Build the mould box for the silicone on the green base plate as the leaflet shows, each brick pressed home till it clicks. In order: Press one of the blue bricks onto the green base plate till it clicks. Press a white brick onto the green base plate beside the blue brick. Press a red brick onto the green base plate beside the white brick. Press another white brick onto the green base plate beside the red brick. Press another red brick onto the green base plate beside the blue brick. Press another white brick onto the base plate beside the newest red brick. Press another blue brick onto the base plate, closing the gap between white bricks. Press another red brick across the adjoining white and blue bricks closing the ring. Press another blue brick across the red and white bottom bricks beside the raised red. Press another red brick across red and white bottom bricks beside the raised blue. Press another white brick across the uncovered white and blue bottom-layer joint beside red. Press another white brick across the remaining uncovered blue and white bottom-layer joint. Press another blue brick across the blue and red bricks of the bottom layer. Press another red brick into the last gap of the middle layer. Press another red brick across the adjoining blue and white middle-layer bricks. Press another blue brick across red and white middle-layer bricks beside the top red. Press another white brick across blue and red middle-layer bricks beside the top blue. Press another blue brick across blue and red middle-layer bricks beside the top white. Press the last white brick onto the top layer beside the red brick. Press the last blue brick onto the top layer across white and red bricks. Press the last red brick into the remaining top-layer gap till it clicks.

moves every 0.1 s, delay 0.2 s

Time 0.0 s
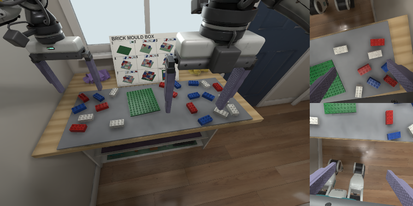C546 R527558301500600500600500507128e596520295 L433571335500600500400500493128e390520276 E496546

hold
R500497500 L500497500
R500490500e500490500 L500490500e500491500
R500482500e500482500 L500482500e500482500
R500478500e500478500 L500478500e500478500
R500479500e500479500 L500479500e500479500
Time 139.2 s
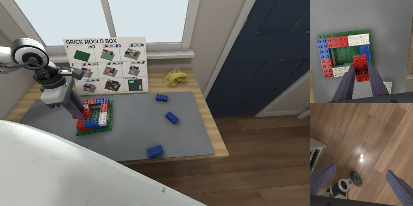C550 R636604228500600500538500408128e617533156 L426606320499600500520500402030e369531272 E522551

L511506499500501500500
L503502499500501500500
L500500500
hold
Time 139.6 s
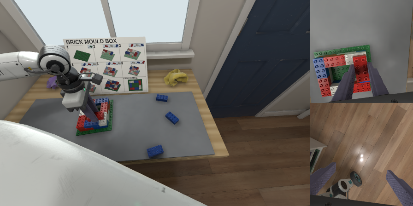C550 R636604228500600500538500408128e617533156 L437609319500600500518500402030e373534281 E522551

hold
L499504500
L498509499500501500500
L499512499
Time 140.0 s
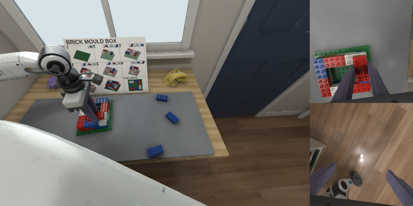C550 R636604228500600500538500408128e617533155 L437609319500600500518500402030e373534281 E522551

L500512501
L500510501
L501507500
L501503497
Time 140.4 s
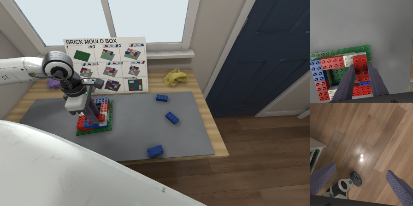C550 R636604228500600500538500408128e617533156 L437614319500600500517500401030e373535281 E522551

L501501495
L499501501
L498501505
L498501501
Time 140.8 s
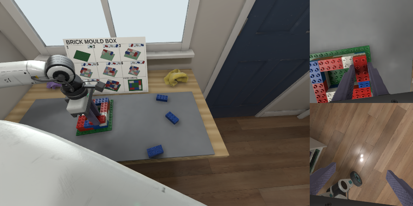C550 R636604228500600500538500408128e617533155 L437616318500600501517501401030e373535281 E522551

L498500495
L499501497
L501502503
L501508504
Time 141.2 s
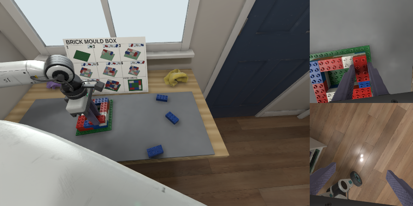C551 R636604228500600500538500408128e617533155 L437616318500600500517500401030e373534281 E522551

L500514503
L500514502
L500512502
hold
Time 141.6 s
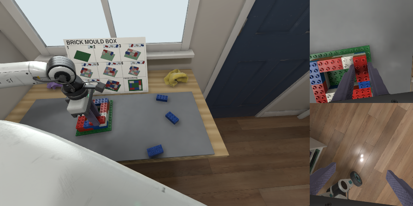C550 R635604229500600500538501408128e617533156 L437617319499600499517499401030e373535282 E522551

hold
L500506502
L500501502500500499515
L500500502
hold
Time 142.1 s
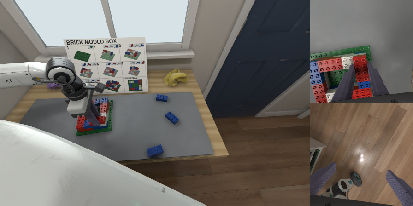C550 R635604229500600500538500408128e617533156 L437617318499600500517500401030e373535282 E522551

hold
hold
hold
L500498499
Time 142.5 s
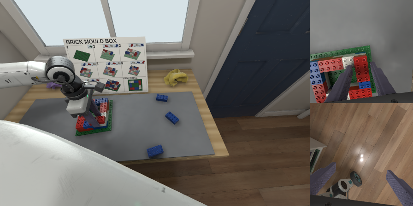C550 R636604228500600500538500408128e617533155 L437617319500600500517500401045e373535281 E522551

L501489500
L504479501500501500500
L518479503500505501500
L535484505500510500500
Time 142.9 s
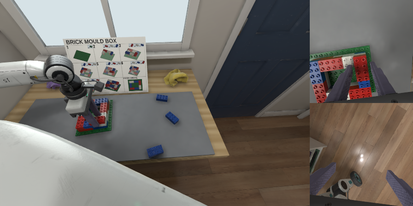C550 R636604228500600500538500408128e617533155 L437615318500600500517500401045e373534281 E522551

L548491506500514500500e529511546
L554497506500517500500
L557500507500519500500
L558502505500520500500
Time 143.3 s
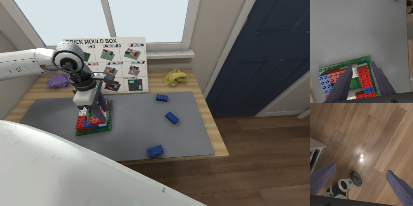C550 R636604228500600500538500408128e617533155 L450608320500600500504500400045e380538293 E522551

L559501506500521500500
L559501506500522499500
L558501508501523499500
L557500509501522499500
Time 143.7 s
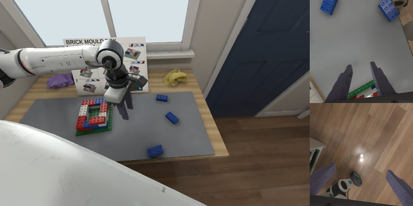C550 R636604228500600500538500408128e617533156 L476608323499600499474499404045e402543313 E522551

L557500507500521499500
L556501506500520499500
L552502506501517499500
L545503506501513499500
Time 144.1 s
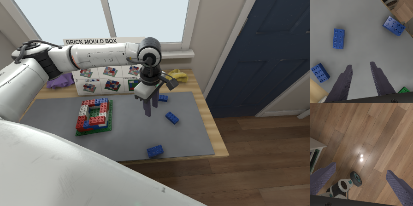C550 R636604228500600500538500408128e617533156 L501608326499600499443499418045e426546323 E522551

L534505505501509499500
L523506503501506499500
L512504502
hold
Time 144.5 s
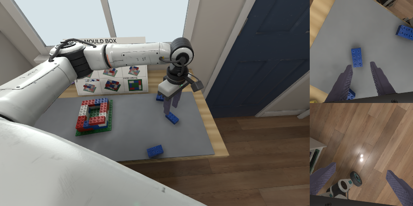C550 R636604228500600500538500408128e617533156 L521609328499600500427499431045e446546325 E522551

hold
hold
L498512500
L497523500500501500500
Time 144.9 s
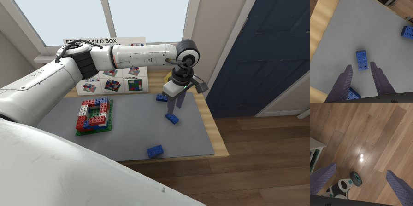C550 R636604228500600500538500408128e617533156 L524610328500600500426500433045e449546324 E522551

L497529500
L499528500
L499525499
L500518500
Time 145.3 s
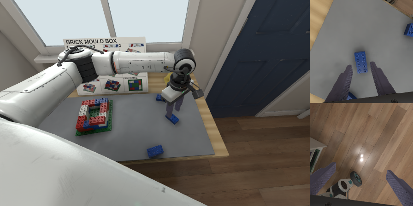C550 R636604228500600500538500408128e617533155 L523618328500600500425500434045e448550324 E522551

L500512500
L500507500500500500460
L500503500500500500460
L500501500500500500460
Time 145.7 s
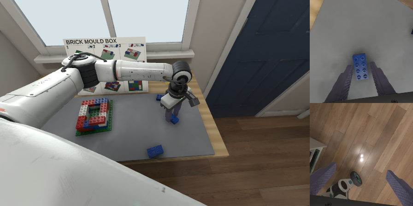C550 R636604228500600500538500408128e617533155 L523627328500600500425500434045e448554323 E522551

hold
L500500500500500500467
hold
L500498500
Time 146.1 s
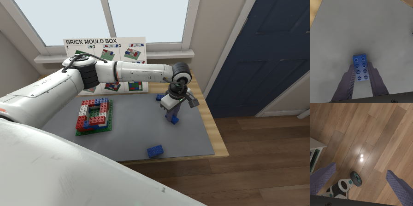C550 R636604228500600500538500408128e617533156 L523628328500600500425500434030e448554323 E522551

L500489500
L499477500
L495463501500502500500
L488454502499504500500
L471458502499507500500
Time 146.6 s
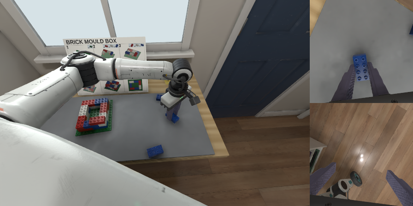C550 R636604228500600500538500408128e617533155 L523623328500600500425500434030e447552323 E522551

L454470501500509500500
L443485500500511501500
L439496499499512501500
L437500500499512501500
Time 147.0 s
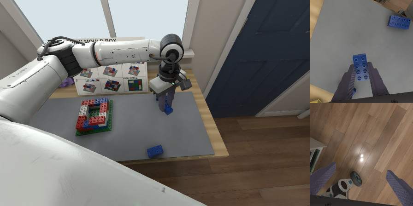C550 R636604228500600500538500408128e617533155 L510606329501600501419501441030e435544325 E522551

L437500502499512501500
L438500502499512501500
L439501502499512501500e447489468
L438501503500512501500e452489464
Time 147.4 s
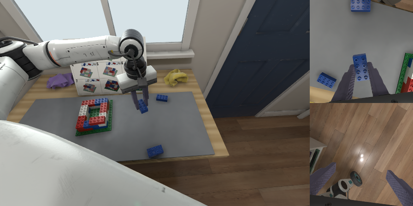C550 R636604228500600500538500408128e617533155 L484604329501600501410501457030e409542317 E522551

L438502503500511501500
L441505502500509501500
L449508501500507501500
L462511501500505501500
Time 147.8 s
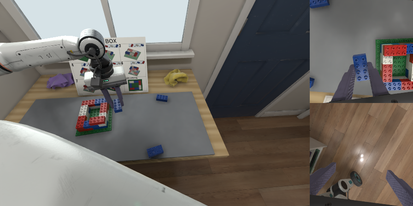C550 R636604228500600500538500408128e617533155 L457605331501600500403501474030e387538301 E522551

L475512502500503501500
L487507502
hold
L500500500500500500500
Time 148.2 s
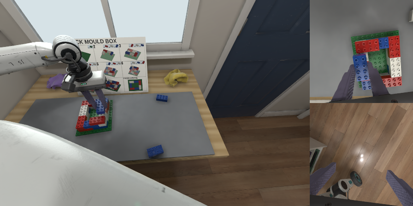C550 R636604228500600500538500408128e617533156 L439609331500600500402500482030e377536289 E522551

hold
hold
L501502500500501500500
L501504500
L500507500
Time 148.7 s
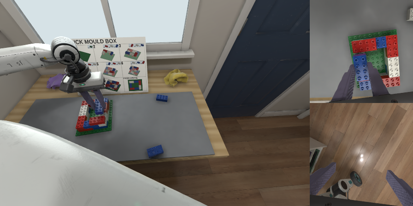C550 R636604228500600500538500408128e617533155 L438609332500600500402500482030e377536288 E522551

L500509499
L500510498
L499510497
L499508497
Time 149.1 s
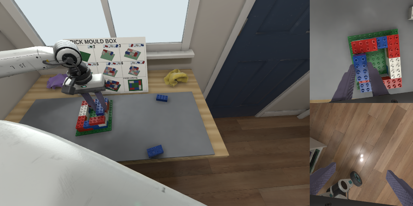C550 R636604228500600500538500408128e617533156 L438612331500600500401500483030e377537289 E522551

L500505498
L503503499
L505502500
L502502499
